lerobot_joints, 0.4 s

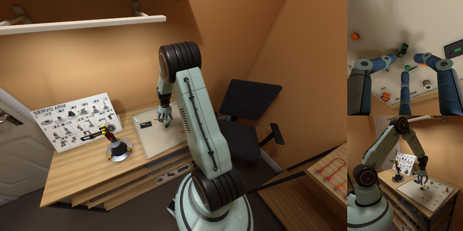R joints 26 36 104 4 34 -35, 437 -223 889, 1 -1 -100, 100 10 1, 39, tips 0 -28 146, 24 14 146, -24 14 147. Torso joints 302. Base. Head -48 48. Camera 23 151 1553, 45 -50 -74, -74 -67 0
{"j1.pos": 26.2, "j2.pos": 36.3, "j3.pos": 104.3, "j4.pos": 4.4, "j5.pos": 33.7, "j6.pos": -35.4, "grip.pos": 28, "thumb_x.pos": 0.0, "thumb_y.pos": -27.5, "thumb_z.pos": 146.4, "index_x.pos": 24.0, "index_y.pos": 13.9, "index_z.pos": 146.3, "middle_x.pos": -24.2, "middle_y.pos": 14.1, "middle_z.pos": 146.6, "t1.pos": 302.3, "forward.pos": 0.0, "left.pos": 0.0, "turn_left.pos": 0.0, "pan.pos": -48.1, "tilt.pos": 48.1}

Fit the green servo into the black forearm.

{"j1.pos": 26.1, "j2.pos": 40.4, "j3.pos": 104.1, "j4.pos": 5.0, "j5.pos": 29.7, "j6.pos": -36.0, "grip.pos": 28, "thumb_x.pos": 0.0, "thumb_y.pos": -27.7, "thumb_z.pos": 146.4, "index_x.pos": 24.3, "index_y.pos": 14.0, "index_z.pos": 146.4, "middle_x.pos": -24.4, "middle_y.pos": 14.3, "middle_z.pos": 146.7, "t1.pos": 302.3, "forward.pos": 0.0, "left.pos": 0.0, "turn_left.pos": 0.0, "pan.pos": -48.1, "tilt.pos": 48.1}
